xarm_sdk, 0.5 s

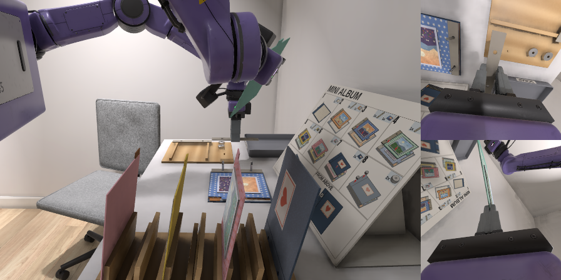R 576 -82 336, 59 80 -8, -67 54 51, 1. L 644 236 87, 0 0 -100, 28 96 0, 23. Base. Camera 342 -581 348, 25 92 -30, 97 -26 0
right.set_servo_cartesian([576.4, -82.0, 335.5, 99.2, 58.9, 151.5])
right.set_gripper_position(9)
left.set_servo_cartesian([644.0, 235.7, 86.6, 180.0, -0.3, 163.5])
left.set_gripper_position(208)
base.move(0.0, 0.0, 0.0)

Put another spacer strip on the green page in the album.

right.set_servo_cartesian([572.0, -42.4, 321.9, 91.4, 46.5, 130.8])
right.set_gripper_position(0)
left.set_gripper_position(0)
